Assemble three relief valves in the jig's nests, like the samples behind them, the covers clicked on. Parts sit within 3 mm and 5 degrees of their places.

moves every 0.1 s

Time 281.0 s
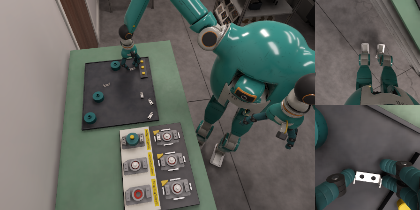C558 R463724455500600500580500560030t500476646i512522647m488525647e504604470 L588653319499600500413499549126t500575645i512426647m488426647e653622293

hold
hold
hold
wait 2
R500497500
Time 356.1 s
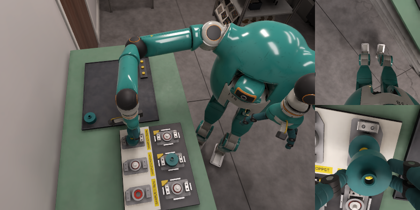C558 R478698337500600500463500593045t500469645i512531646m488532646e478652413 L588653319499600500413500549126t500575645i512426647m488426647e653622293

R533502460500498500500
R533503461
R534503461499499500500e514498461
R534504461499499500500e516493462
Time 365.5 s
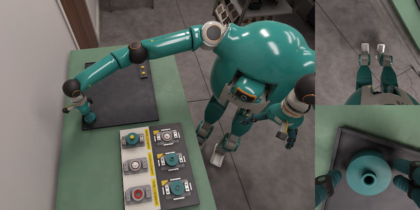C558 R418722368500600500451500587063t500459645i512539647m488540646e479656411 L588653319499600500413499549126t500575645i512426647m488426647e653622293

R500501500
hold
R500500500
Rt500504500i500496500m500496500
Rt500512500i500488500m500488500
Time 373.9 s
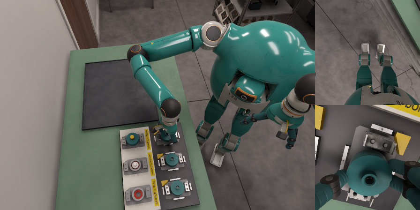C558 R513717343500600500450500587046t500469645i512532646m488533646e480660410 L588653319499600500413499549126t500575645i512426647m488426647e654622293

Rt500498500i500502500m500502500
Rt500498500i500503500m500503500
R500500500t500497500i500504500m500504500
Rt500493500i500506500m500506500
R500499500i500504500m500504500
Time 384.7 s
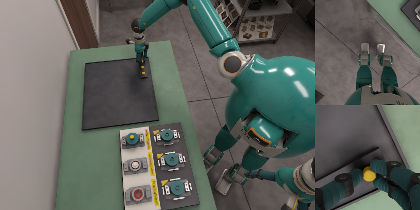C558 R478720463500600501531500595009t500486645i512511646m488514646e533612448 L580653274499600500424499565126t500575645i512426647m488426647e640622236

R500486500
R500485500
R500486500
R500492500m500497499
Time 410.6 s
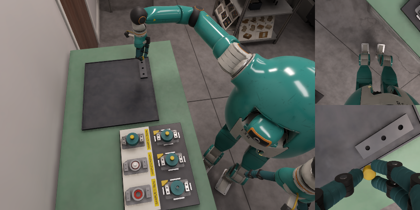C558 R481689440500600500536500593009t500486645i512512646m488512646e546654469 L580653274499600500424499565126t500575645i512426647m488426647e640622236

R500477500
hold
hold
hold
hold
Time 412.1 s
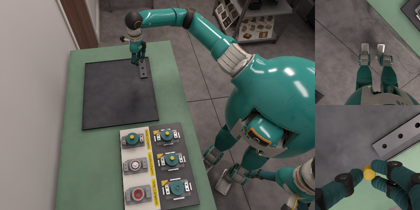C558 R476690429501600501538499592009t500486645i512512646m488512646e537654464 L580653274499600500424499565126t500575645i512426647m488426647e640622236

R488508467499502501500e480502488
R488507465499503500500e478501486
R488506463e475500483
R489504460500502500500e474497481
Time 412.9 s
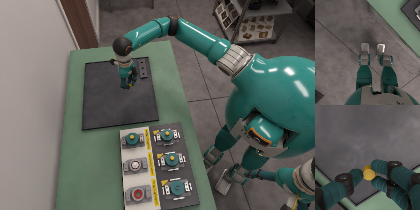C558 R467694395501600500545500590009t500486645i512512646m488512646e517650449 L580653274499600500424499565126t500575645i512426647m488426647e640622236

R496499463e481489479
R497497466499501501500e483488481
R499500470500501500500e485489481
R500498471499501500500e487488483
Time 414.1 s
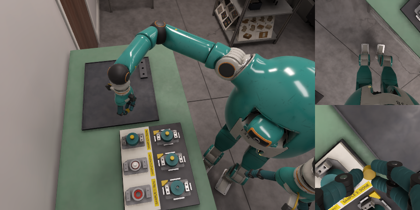C558 R469694361501600500547500588009t500486645i512512646m488512646e501645427 L580653274499600500424499565126t500575645i512426647m488426647e640622236

R509503465
R513503459
R517503458500499500500
R518501458e489511465
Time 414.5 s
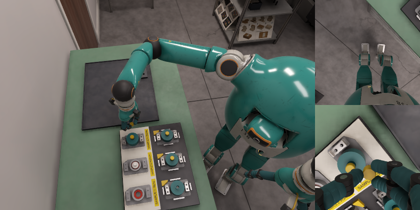C558 R474696344501600500546500589009t500486645i512512646m488512646e495655413 L580653274499600500424500565126t500575645i512426647m488426647e639622236

R519499459500501501500e490502466
R518497463500504501500e492494470
R515496471500505500500e494486477
R509492480499506500500e497478487
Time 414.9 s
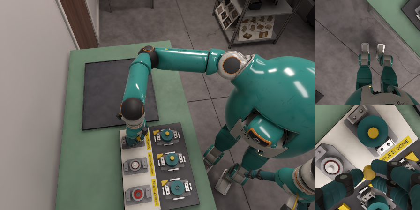C558 R482694328500600500550500587009t500486645i512512646m488512646e492652400 L580653273499600500424499565126t500575645i512426647m488426647e639622236

R505494489499507500500e499477494
R502493494499508500500e500476498
R500494498500508500500e501477501
R498494500500508500500e502478502
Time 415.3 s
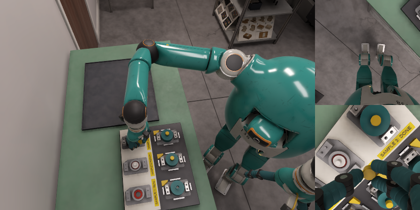C558 R484692325500600500560500580009t500486645i512512646m488512646e491642398 L580653274499600500424500565126t500575645i512426647m488426647e639623235

R497493501499507500500e503479503
R496494503499507500500e503482504
R496494504500507499500e503484503
R496494504500506499500e503486503
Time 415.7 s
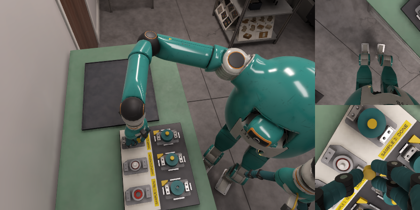C558 R482689326500600500568500573009t500486645i512512646m488512646e493634400 L580653274499600500424499565126t500575645i512426647m488426647e639622235

R497494504500506500500e503487503
R497496505500506500500e503489504
R497496504500505500500e503490504
R497496503500504500500e502492501
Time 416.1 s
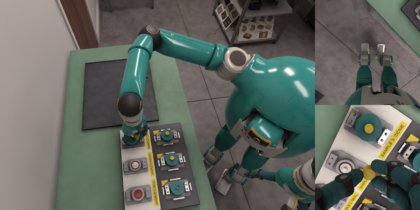C558 R480687327500600500574500567009t500486645i512512646m488512646e494629401 L580653274499600500424499565126t500575645i512426647m488426647e640622236

R498498503500503500500e501496501
R498497503500503501500e501497502
R499498502e501497501
R499499502500501500500e501496499
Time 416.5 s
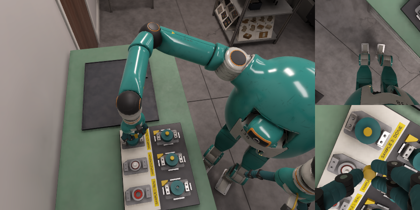C558 R480686329500600500577500564009t500486645i512512646m488512646e495627402 L580653274499600500424499565126t500575645i512426647m488426647e639622235

R499499501500501500500
hold
hold
hold
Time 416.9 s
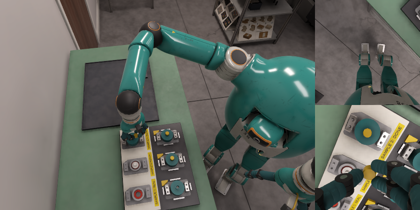C558 R479686329500600500578500563009t500486645i512512646m488512646e495626402 L580653274499600500424499565126t500575645i512426647m488426647e640622236

hold
R508501492500498500500
R517503483500495500500
R525506474500491500500
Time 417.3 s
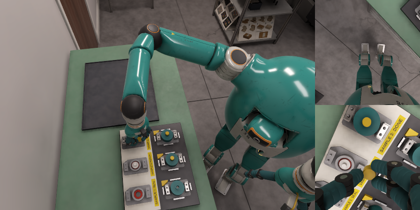C558 R484687324500600500574500567009t500486645i512512646m488512646e494627399 L580653274499600500424499565126t500575645i512426647m488426647e640622236

R530509468500489500500
R533511465500489500500
R535511464500489500500
R535512464500488500500e499504462
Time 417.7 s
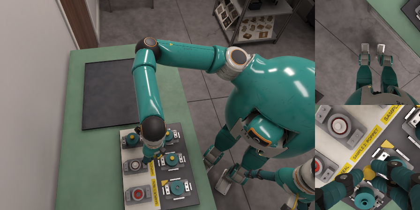C558 R500691308500600500561500579009t500486645i512512646m488512646e492629385 L580653274499600500424500565126t500575645i512426647m488426647e640622236

R534513465500488500500
R534515465500488499500
R534516465499488499500
R531520468499489500500
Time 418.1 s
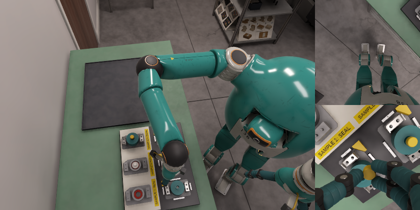C558 R515698293500600500546500589009t500486645i512512646m488512646e494633367 L580653274499600500424500565126t500575645i512426647m488426647e639622235

R527521473500489500500
R519519481500491500500
R511516489499494500500
R504509495499497500500
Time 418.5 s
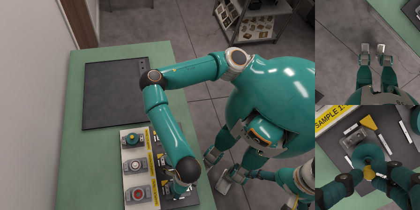C558 R522706286500600500535500594009t500486645i512512646m488512646e497638356 L580653273499600500424499565126t500575645i512426647m488426647e639622235

R501503499
hold
hold
hold
Re499510500
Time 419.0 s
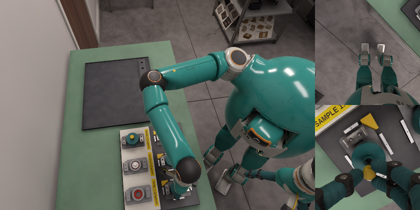C558 R522706286500600500534500594009t500486645i512512646m488512646e497638356 L580653274499600500424499565126t500575645i512426647m488426647e639622235

Re499522501
Re499529501
R499500500e500530500
Re501532498
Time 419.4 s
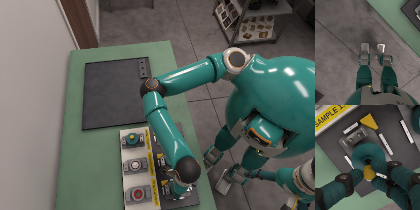C558 R522706286501600500534500594009t500486645i512512646m488512646e496650356 L580653274499600500424499565126t500575645i512426647m488426647e640622236

Re503531498
Re506530497
Re507530496
Re509530495
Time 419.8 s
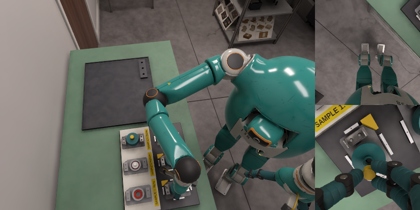C558 R522706286501600500534500594009t500486645i512512646m488512646e498663355 L580653274499600500424499565126t500575645i512426647m488426647e640622236

Re511531494
R500500500e508520495
R500501501501500500500e504509497
Re501502499
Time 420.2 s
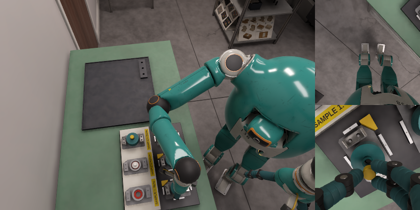C558 R522706286501600500534500594009t500486645i512512646m488512646e501673353 L580653274499600500424499565126t500575645i512426647m488426647e639622235

hold
hold
R498502500500500501500
R496504500e497494503
R497506500e496493504
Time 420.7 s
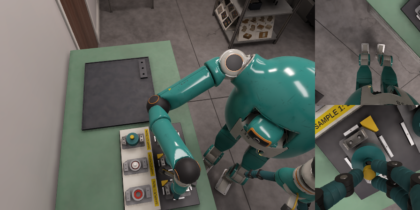C558 R521707286500600500534500594009t500486645i512512646m488512646e501671354 L580653274499600500424499565126t500575645i512426647m488426647e640622236

R499506500e497495503
R500506500e497496503
R500504499e497495502
R500505500e498495502
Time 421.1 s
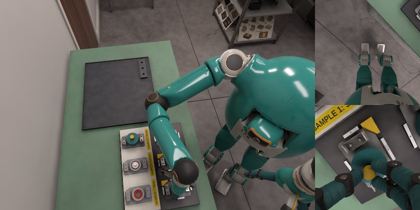C558 R521710286500600500534500594009t500486645i512512646m488512646e500669355 L580653274499600500424499565126t500575645i512426647m488426647e639622236

R500505500e498496502
Re499497502
hold
hold
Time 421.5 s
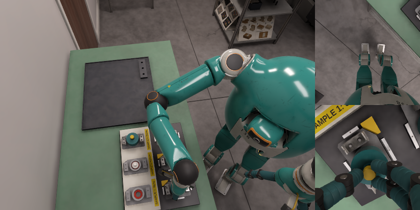C558 R521711286500600500534500594009t500486645i512512646m488512646e499668356 L580653274499600500424499565126t500575645i512426647m488426647e640622236

hold
R500501500m500499500
R500501500t500501500i500499500m500499500e498495501
Rt500499500i500501500m500501500e497491502
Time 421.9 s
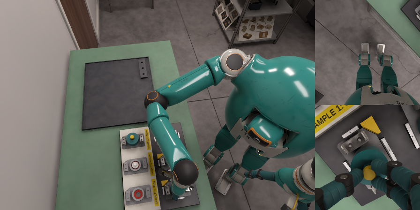C558 R521711286500600500534500594009t500486645i512512646m488512646e499667356 L580653274499600500424499565126t500575645i512426647m488426647e640622236

Rt500498500i500502500m500502500
Rt500496500i500504500m500504500e498492501
R500499500t500495500i500505500m500505500
R500493500t500488500i500512500m500513500e496486501
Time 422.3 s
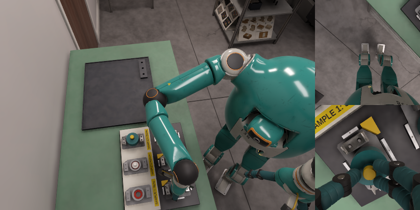C558 R521711286500600500534500594016t500483645i512516646m488515646e498664356 L580653274499600500424499565126t500575645i512426647m488426647e640622236

R500485501t500481500i500519500m500520500e496482501
R497475504t500475500i500525500m500526500e495475503
R494467509t500473500i500528500m500528500e494471508
R487465520t500472500i500529500m500528500e491473520
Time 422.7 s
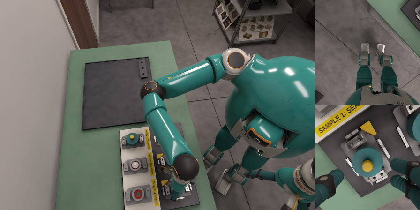C558 R520701288500600500535500594066t500458646i512540647m488541647e496653358 L580653274499600500424499565126t500575645i512426647m488426647e640622236

R480466530t500474500i500528500m500526500e489470532
R476469536m500519500e490472540
R474472539t500490499m500510499
R474476540
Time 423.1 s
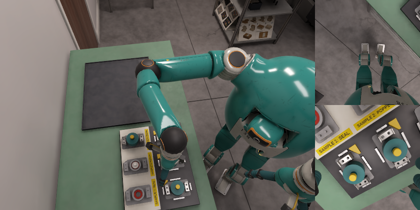C558 R510687303499600500534501594118t500432646i512567647m488567647e492642374 L580653274499600500424499565126t500575645i512426647m488426647e640622236

R474479540
R474481539
R475485537
R481493529
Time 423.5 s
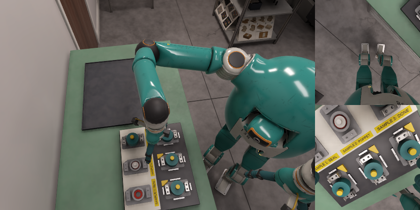C558 R498679320500600500535500594120t500431645i512568647m488568646e491637393 L580653274499600500424499565126t500575645i512426647m488426647e640622236

R487499519
R493501509
hold
R500500500
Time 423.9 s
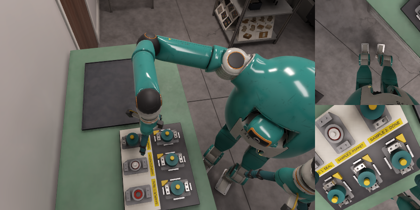C558 R494678325500600500534500594120t500430645i512568647m488568646e492636398 L580653274499600500424499565126t500575645i512426647m488426647e640622236

R500500500
hold
hold
hold
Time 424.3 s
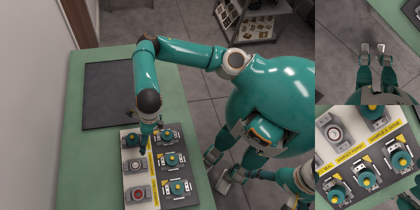C558 R494678325500600500535500594120t500430645i512568647m488568646e492636398 L580653274499600500424499565126t500575645i512426647m488426647e640622236

hold
hold
hold
hold
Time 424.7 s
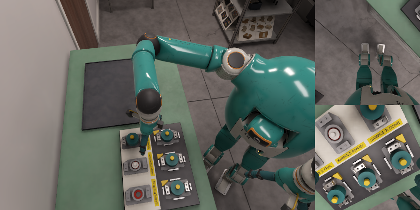C558 R494678325500600500535500594120t500430645i512568647m488568646e492636398 L580653274499600500424499565126t500575645i512426647m488426647e640622236

done
